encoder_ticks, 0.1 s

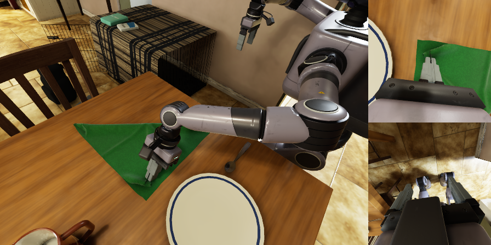R joints 103 6 -85 86 103 -97 81, 403 17 889, 0 0 -100, 0 -100 0, 94. L joints 56 107 -73 83 -106 67 77, 246 765 779, 0 46 -89, 100 2 1, 2. Torso joints 208. Camera 40 888 1278, 42 -51 -75, -73 -68 6
3223,2114,1078,3022,3217,946,2972,94,2684,3263,1220,2998,843,2810,2924,2,208

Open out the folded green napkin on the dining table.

3223,2114,1078,3023,3218,945,2972,94,2686,3269,1244,3008,844,2837,2919,0,208
